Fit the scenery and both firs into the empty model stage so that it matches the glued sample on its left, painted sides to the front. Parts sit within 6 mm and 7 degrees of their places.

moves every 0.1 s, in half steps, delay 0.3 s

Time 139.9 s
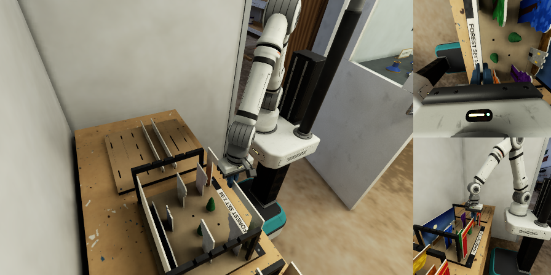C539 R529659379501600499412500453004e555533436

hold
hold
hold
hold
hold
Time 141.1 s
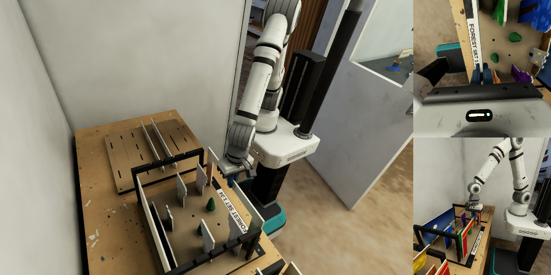C539 R529659380501600499411501454004e555533436

R499512502
R500500500
hold
hold
hold
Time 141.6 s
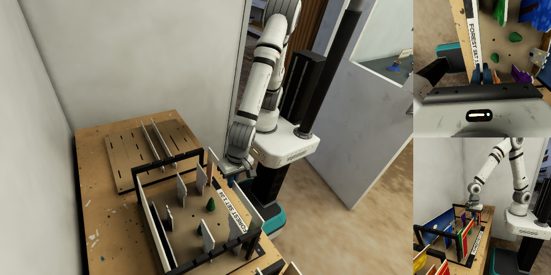C539 R529659380501600499411500454004e555533436

hold
hold
hold
R500496500
R500494500
R500498500
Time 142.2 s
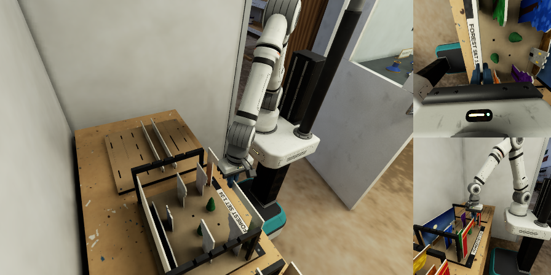C539 R529659380501600499411501454004e555533436

R500506500
R500510500
R500508500
R500508500
R500508500
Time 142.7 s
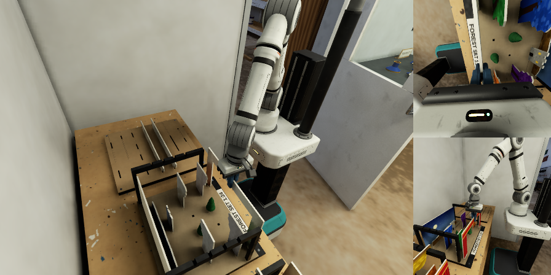C539 R529659380501600499411501453004e555533436

R500508500
R500508500
hold
hold
hold
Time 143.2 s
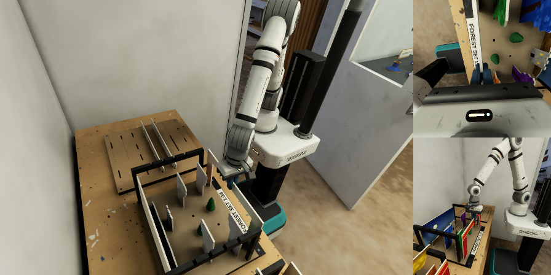C539 R529662379501600499411501453004e554534434

R500498500500500500514
R500500500500500500505
hold
hold
R502496501
R502486501
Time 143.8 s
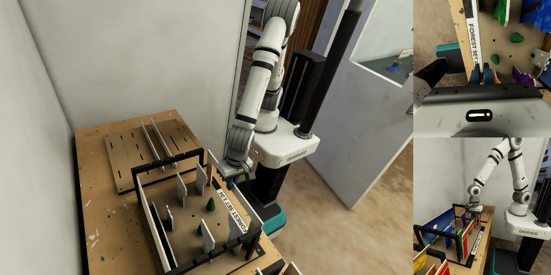C539 R529662379501600499411501453009e554534434

R502476501
R500468500
R500462500
R500446500
R496432505
R477430523
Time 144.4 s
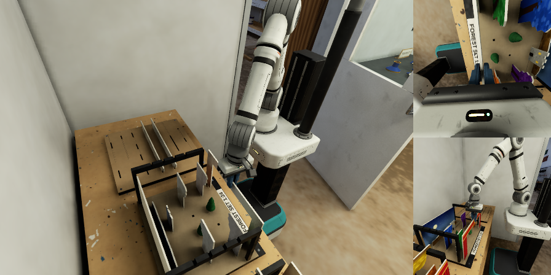C539 R529658380501600499411501453009e555532437

R457436542500500500517
R436450562
R428464573
R423488579
R420508580
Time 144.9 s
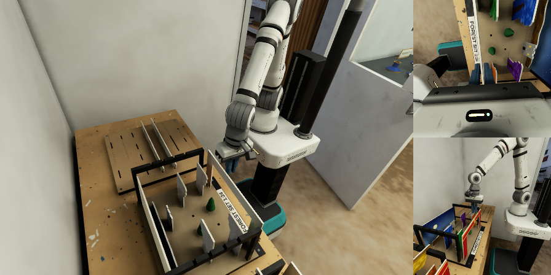C539 R525643384501600498412500453009e559527448

R419522578
R419528579
R420530580
R419532581
R420532580
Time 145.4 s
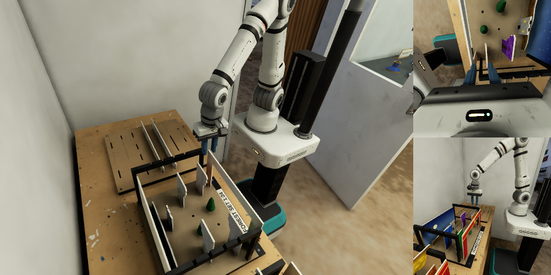C539 R506640403502600498411501453026e555525457

R420534577
R420534577
R417534577
R419532578
R420532580
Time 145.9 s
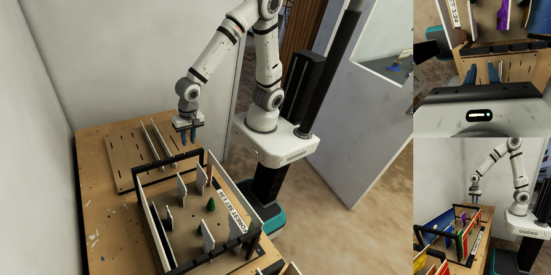C539 R486648423502600498411501453026e544528459

R420534580
R420538580
R421542578
R424544575
R425550573
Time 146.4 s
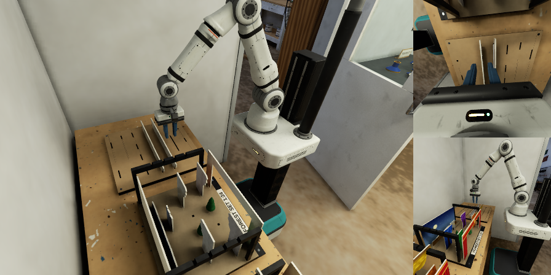C539 R466656443502600498411501454026e528534464

R427558570
R434568565
R444574555
R461576540
R476572524
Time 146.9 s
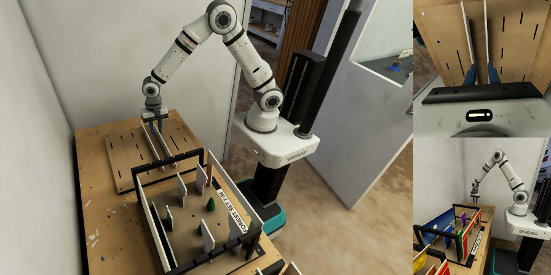C539 R446667462502600498411501454026e511544470

R490554510
R498534503502500501500
R500514500
R500504500
hold
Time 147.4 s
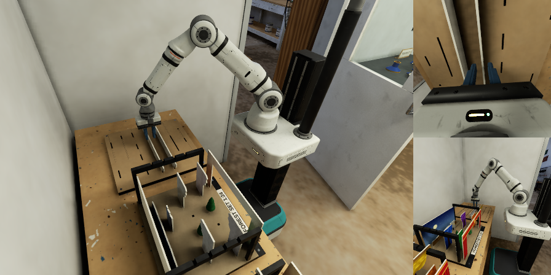C539 R437685471502600498412501453026e498557474

hold
R500512500
R498524499
R500540500
R500544500
R502542501
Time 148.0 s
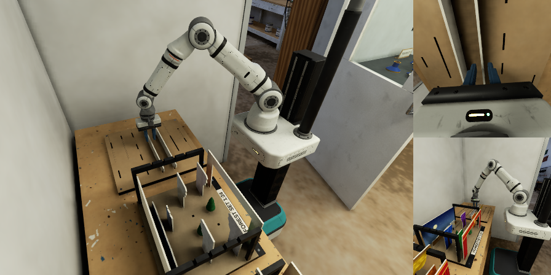C539 R437687471501600499412501453026e496559474

R500530500
R500518500
hold
hold
R500498500500500500474
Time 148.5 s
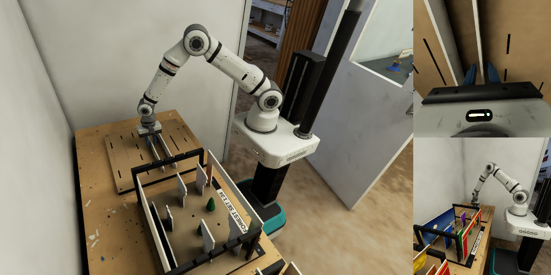C539 R437697471501600499412501453026e492565474

hold
hold
hold
hold
hold
hold
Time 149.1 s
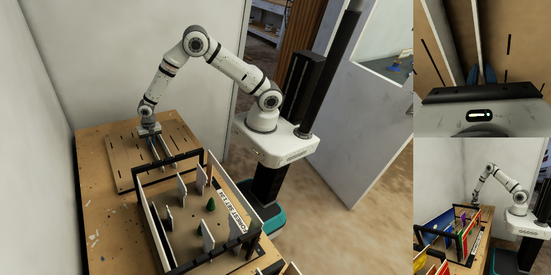C539 R437698471501600499412501453012e491566474

hold
R502498501
R502484501
R500468500
R501444498
R501424496
R505404484
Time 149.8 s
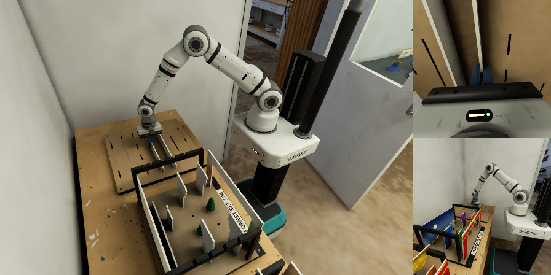C539 R437697471501600499412501453005e492565474

R509396472
R515394461
R518396458
R517396455
R518398451
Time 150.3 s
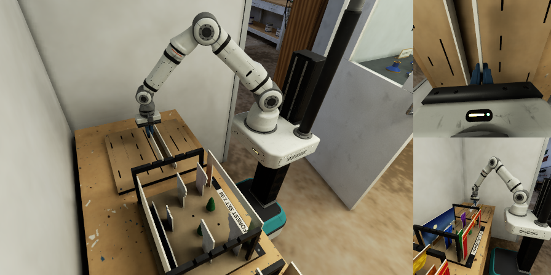C539 R438677468501600499411500453005e502553473

R521402443
R525408436
R531416428
R536422419
R539436411
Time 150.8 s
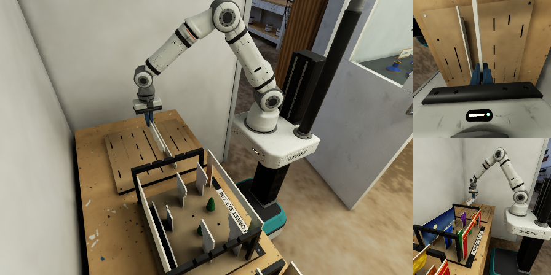C539 R443651456501600499411500453005e517540468

R541448405
R543464399
R544474398
R546484396
R546488396
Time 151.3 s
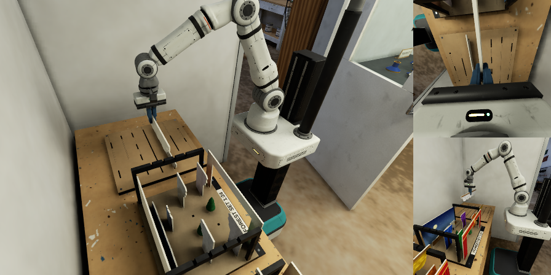C539 R452633435501600499411501453005e530533462

R547490394
R547492394
R547494394
R548496396
R550498397
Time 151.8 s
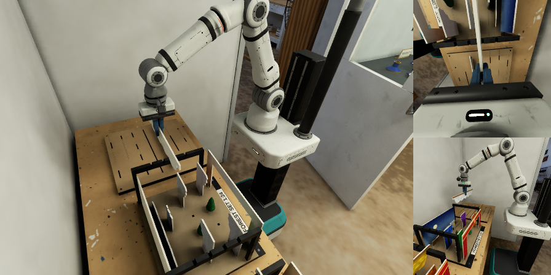C539 R463628408501600500411501453005e535533453

R552502398
R550510400
R547520400
R544540410
R539562424
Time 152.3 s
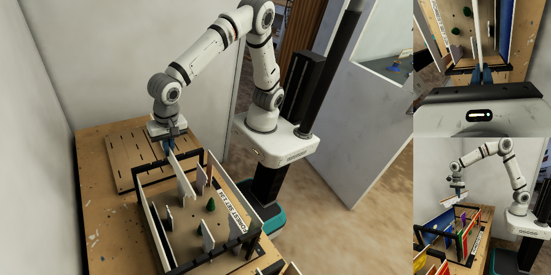C539 R476628382501600500412501453005e537536442

R527580445
R517586465
R508576486
R504556498
R502532501
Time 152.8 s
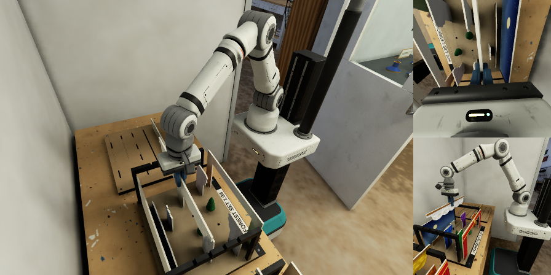C539 R486640361501600500412501453005e537544428

R500518500
hold
hold
hold
hold
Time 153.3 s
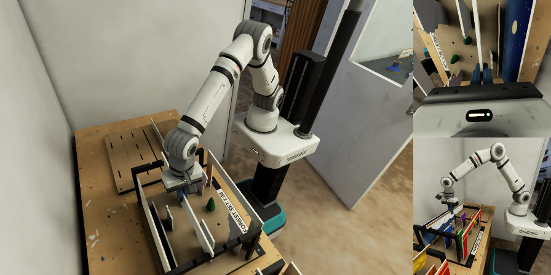C539 R487653359501600499411501453005e534548423

hold
R500502500
R500506500
R500510500
R499512502500498500500
R499510502
R499510502
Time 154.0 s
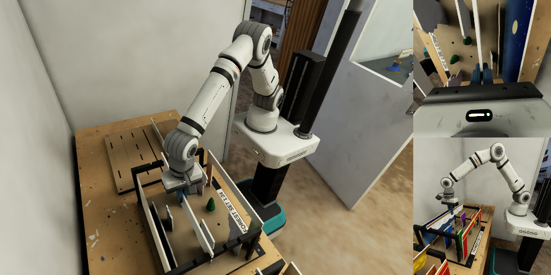C539 R487654359501600499412501453005e534548423

R500508500
R500510500
R500508500
R498508499
R498504499
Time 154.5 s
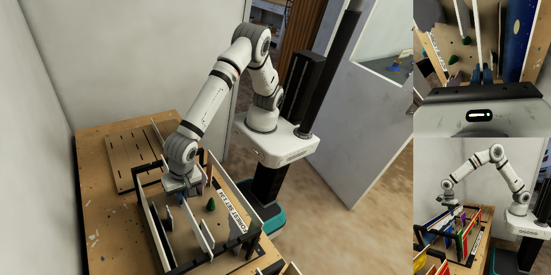C539 R487656359501600499412501453005e533549422

hold
hold
R498500499499500502514
R498500499499500502506
hold
hold
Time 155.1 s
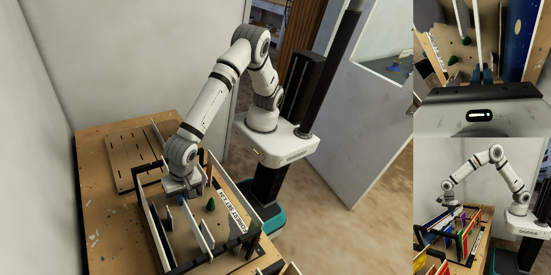C539 R487658359501600499412501453005e533550422

R502496501
R502478501
R500458503
R499434504
R497420513500500500515
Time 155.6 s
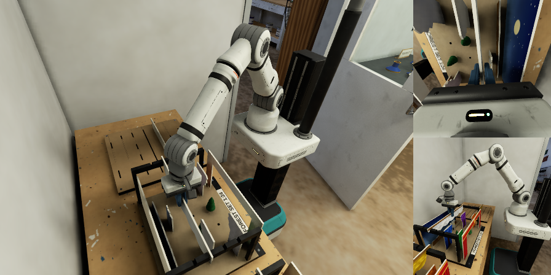C539 R487658359501600499412500453011e533550422

R488424541
R478440574
R468464599
R465482610
R466502613
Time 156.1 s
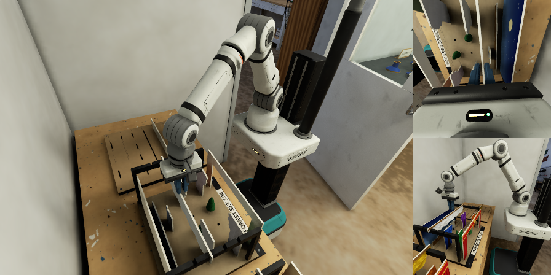C539 R486642362501600499412500453014e536543429

R467512611
R470522611
R471526609
R468530609
R466532608
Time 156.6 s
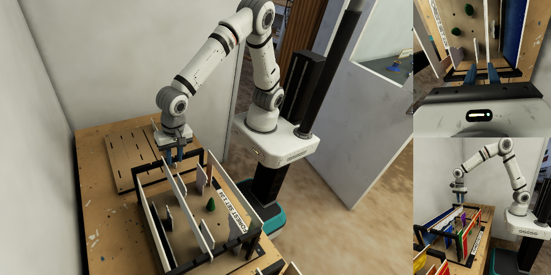C539 R477639389501600498412500453026e537535444

R465534607
R465534607
R468534609
R471536609
R472540607
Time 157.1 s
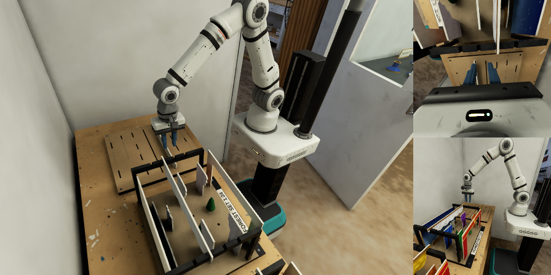C539 R469646417501600498412500453026e533533454

R468542607
R466542605
R466544605
R468550602
R468558599
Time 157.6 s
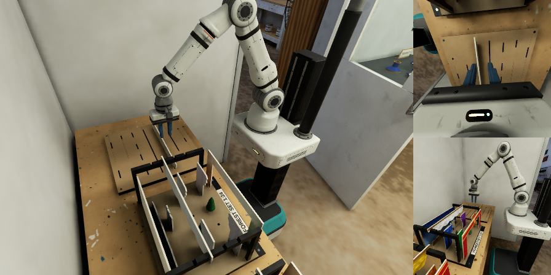C539 R461656444501600498412500453026e526535464

R468566589
R471574576
R479582552
R488580531
R497560513
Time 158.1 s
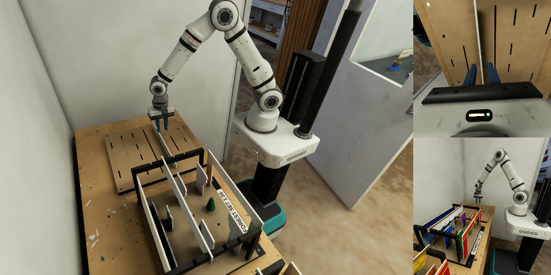C539 R453670469501600498412500453026e513542474

R501536506
R502516501
hold
hold
hold
